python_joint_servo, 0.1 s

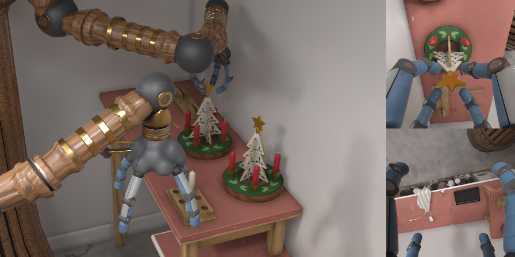R joints 23 73 -66 98 75 -116 -22, 677 -41 342, 0 0 -100, 0 100 0, 195, tips 0 -110 179, 109 0 179, 0 109 179, -109 0 179. L joints 4 87 93 116 -89 -88 -20, 345 688 253, -5 -3 -100, 18 -98 2, 60, tips 0 40 178, 40 0 179, 0 -39 179, -39 0 179. Torso joints 459. Base. Camera 1312 -848 1147, -48 72 -51, 82 57 3
right.servo_j([0.405, 1.267, -1.146, 1.719, 1.301, -2.017, -0.386])
right.gripper.move(0.195)
right.move_thumb(0.000, -0.110, 0.179)
right.move_index(0.109, 0.000, 0.179)
right.move_middle(0.000, 0.109, 0.179)
right.move_ring(-0.109, 0.000, 0.179)
left.servo_j([0.076, 1.526, 1.629, 2.019, -1.553, -1.540, -0.347])
left.gripper.move(0.060)
left.move_thumb(0.000, 0.040, 0.178)
left.move_index(0.040, 0.000, 0.179)
left.move_middle(0.000, -0.039, 0.179)
left.move_ring(-0.039, 0.000, 0.179)
torso.move(0.459)
base.move(0.000, 0.000, 0.000)

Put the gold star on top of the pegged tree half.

left.servo_j([0.076, 1.549, 1.587, 2.022, -1.591, -1.567, -0.349])
left.move_middle(0.000, -0.040, 0.179)
left.move_ring(-0.040, 0.000, 0.179)
